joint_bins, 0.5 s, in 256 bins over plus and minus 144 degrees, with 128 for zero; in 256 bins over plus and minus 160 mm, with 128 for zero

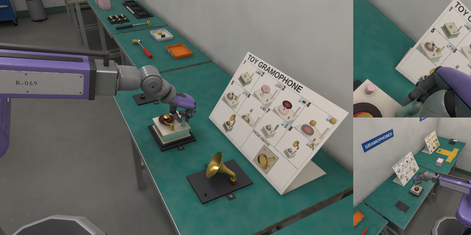R joints 6 76 39 5 -37 -8, 670 -38 90, 3 -1 -100, 100 -1 3, 10, tips 15 34 121, 24 60 122, 6 59 122, -8 30 69, -17 31 61. Torso joints 712. Base. Camera 334 -717 692, 33 71 -62, 91 -42 -1

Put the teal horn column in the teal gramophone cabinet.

128 128 128 128 128 128 36 128 123 129 129 131 129 128 130 129 128 129 129 127 128 128 128 128 128 128
